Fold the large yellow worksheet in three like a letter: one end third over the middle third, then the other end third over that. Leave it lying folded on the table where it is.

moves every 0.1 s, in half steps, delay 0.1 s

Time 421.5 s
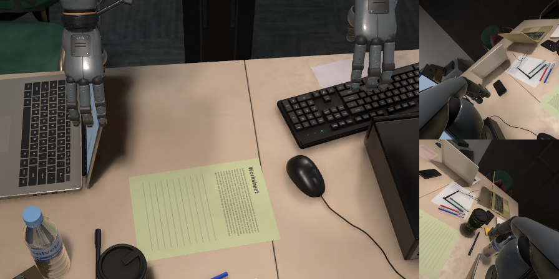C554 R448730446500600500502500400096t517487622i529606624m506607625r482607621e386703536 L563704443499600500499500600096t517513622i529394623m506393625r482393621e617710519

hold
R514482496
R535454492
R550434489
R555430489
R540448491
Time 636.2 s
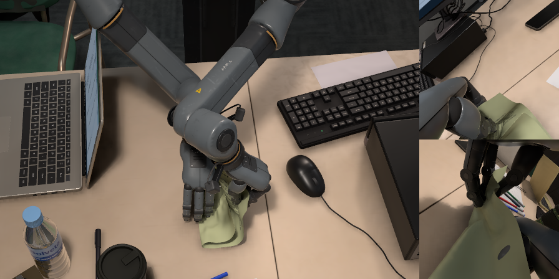C554 R497795433493599508503509400096t517487622i528597626m506607624r482607621e437689490 L514780417477597499403477495000t514460623i524450625m506449626r487452621e538712498

Ri500499501
Ri500501500
Ri500502499
Ri500503498
Ri500504499
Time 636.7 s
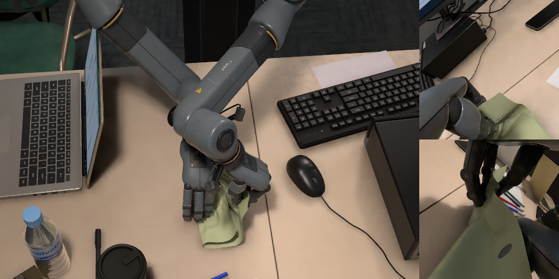C554 R497795433493599509503509400096t517487622i528597626m506607624r482607621e437689490 L514780417477597499403477495000t514460623i524450625m506449626r487452621e538712498

hold
Ri500501500
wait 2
Ri500499500m500500501
hold
R499506503i500498500
Ri500498501
Ri500497501
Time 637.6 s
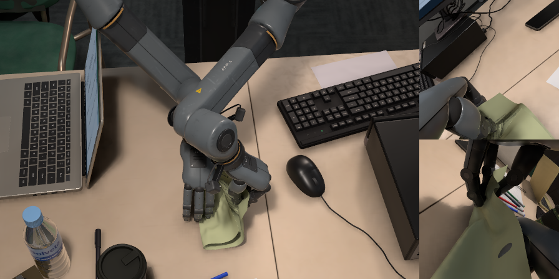C554 R497795433493599508502509400096t517487622i528599625m506607625r482607621e437689490 L514780417477597499403477495000t514459623i524450625m506449626r487452621e538712498

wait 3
Ri500498500
hold
hold
Ri500497501
Ri500496501
Ri499495502
hold
Ri500498500
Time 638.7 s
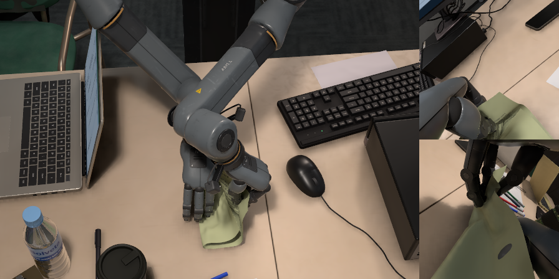C554 R497795433493599508502509400096t517487622i528596626m506607625r482607621e437689490 L514780417477597499403477495000t514459623i524450625m506449626r487452621e538712498

Ri500500499m500500499
Ri500502499
hold
Ri500499500
Ri500499500
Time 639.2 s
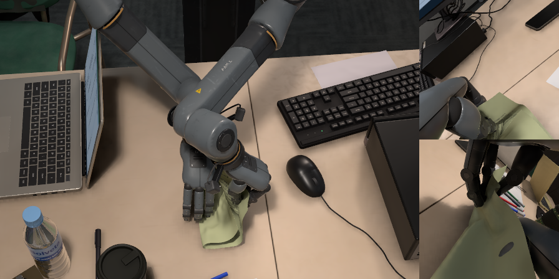C554 R497795433493599509503509400096t517487622i528597626m506607624r482607621e437689490 L514780417477597499403477495000t514459623i524450625m506449626r487452621e538712498

hold
hold
Ri500498501
hold
hold
Ri500501500
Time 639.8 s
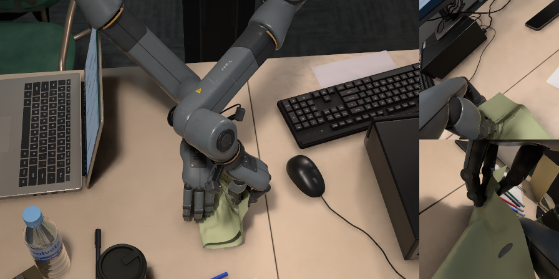C554 R497795433493599509502509400096t517487622i528597626m506607624r482607621e437689490 L514780417477597499403477495000t514459623i524450625m506449626r487452621e538712498

Ri500501499
Ri500502499
hold
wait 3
Ri500500501
hold
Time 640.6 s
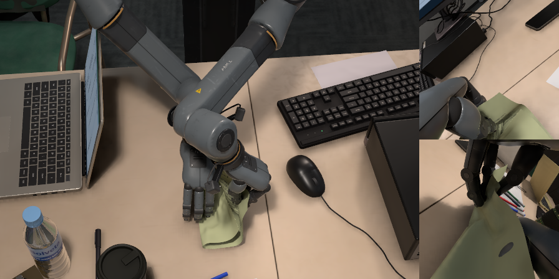C554 R497795433493599509503509400096t517487622i528597626m506607624r482607621e437689490 L514780417477597499403477495000t514459623i524450625m506449626r487452621e538712498

Ri500499500
Ri500501499
Ri500502499
hold
Ri500502499
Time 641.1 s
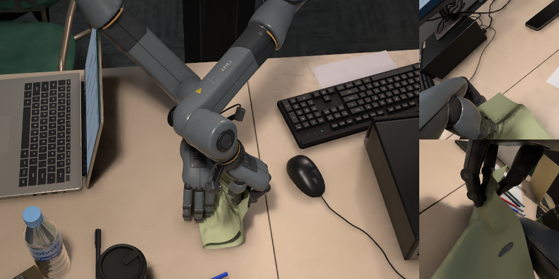C554 R497795433493599509503509400096t517487622i528598625m506607624r482607621e437689490 L514780417477597499403477495000t514459623i524450625m506449626r487452621e538712498

hold
hold
Ri500501500
Ri500500501m500500501
Ri500499501
hold
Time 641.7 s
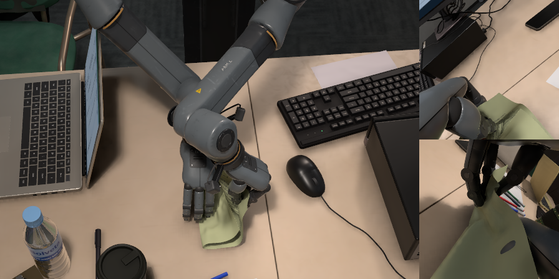C554 R497795433493599509503509400096t517487622i528598625m506607624r482607621e437689490 L514780417477597499403477495000t515459623i524450625m506449626r487452621e538712498

Ri500499500
hold
hold
hold
hold
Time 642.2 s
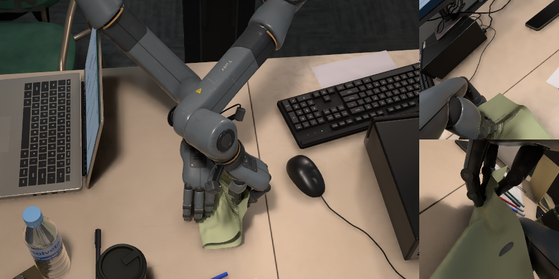C554 R497795433493599508502509400096t517487622i528597626m506607625r482607621e437689490 L514780417477597499403477495000t514459623i524450625m506449626r487452621e538712498

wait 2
Rm500501500
hold
R499508503500500500500 L499504498501500502500
R499512503497500499500 L496510498500500507500
R498512504496498500500 L494514499499500510500
R498512504496498500500 L498514497499500510500e529510493
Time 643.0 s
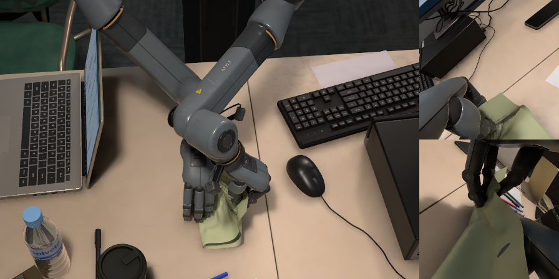C554 R497795433493600506502506400096t517487622i528597626m506607625r482607621e436690490 L513781417475597499403475496000t514459623i524450625m506448626r487452621e538712498

R498508504494500502500m500501499 L498514497499500510500
R495500503493500500500e496500500 L494510499501500509500
R492494503493500500500e494492502 L497506499
R488488503494500502500i500501500 L497502499499500503500
R483488504497500502500i501507499m500499501
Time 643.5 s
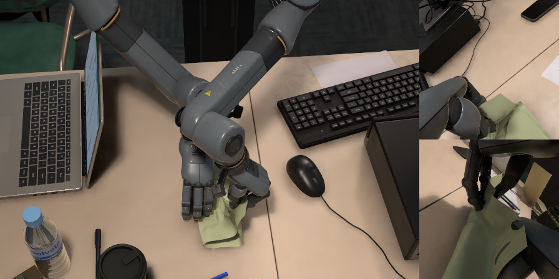C554 R496795433493600498503499400096t517487622i528597626m506608624r482607621e434690491 L513784417468595499405468495000t514459623i524450625m506448626r487452621e543714497

R478490507498500504500i501508498
R474494507i501506498
R470496509498500504500
R477498508
hold
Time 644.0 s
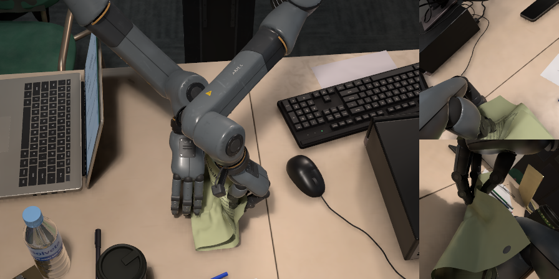C554 R489793435490599495503495400096t517487622i529605623m506607625r482607621e429688493 L512784417467594498406467496000t514459623i524450625m506448627r487452621e544714497

hold
hold
R500500500
hold
L499498503
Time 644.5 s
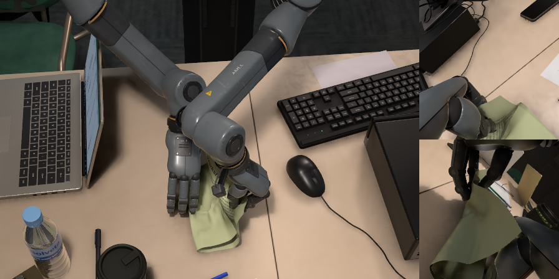C554 R488793435490599495503496400096t517487622i529606623m506607625r482607621e429688493 L512784417467594498406467496000t514459623i524450625m506448627r487452621e544714497

hold
hold
hold
hold
hold
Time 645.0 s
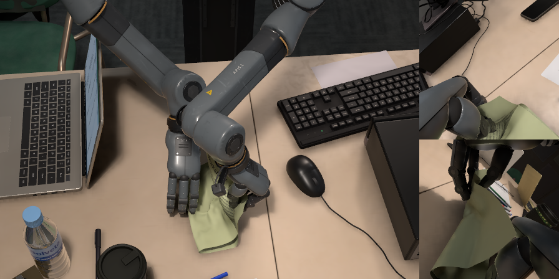C554 R488793435490599495503496400096t517487622i529606623m506607625r482607621e429688493 L512784417467594498406467496000t514459623i524450625m506448627r487452621e545715497

hold
hold
hold
hold
hold
